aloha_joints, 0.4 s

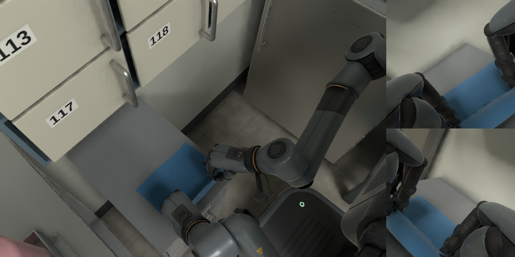R joints 41 23 -91 110 -9 -74 98, 387 141 675, 11 21 -97, 96 25 16, 0, tips 16 37 125, 24 52 125, 6 53 125, -13 48 121. L joints -36 18 -10 137 11 -54 10, 386 257 677, 11 -11 -99, -99 4 -12, 0, tips 16 -36 125, 24 -51 125, 6 -52 126, -13 -48 121. Torso joints 527. Camera 233 379 1516, 31 -32 -90, -73 -68 -1
[-0.622, 0.315, -0.173, 2.384, 0.195, -0.947, 0.176, 0.00, 0.016, -0.036, 0.125, 0.024, -0.051, 0.125, 0.006, -0.052, 0.126, -0.013, -0.048, 0.121, 0.707, 0.405, -1.591, 1.925, -0.162, -1.290, 1.714, 0.00, 0.016, 0.037, 0.125, 0.024, 0.052, 0.125, 0.006, 0.053, 0.125, -0.013, 0.048, 0.121, 0.527]

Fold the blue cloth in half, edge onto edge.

[-0.464, 0.354, -0.145, 2.340, 0.265, -1.121, 0.218, 0.00, 0.017, -0.044, 0.123, 0.023, -0.047, 0.124, 0.006, -0.049, 0.124, -0.012, -0.048, 0.121, 0.760, 0.410, -1.513, 1.908, 0.011, -1.261, 1.658, 0.00, 0.017, 0.043, 0.123, 0.023, 0.047, 0.124, 0.006, 0.051, 0.125, -0.013, 0.048, 0.121, 0.526]
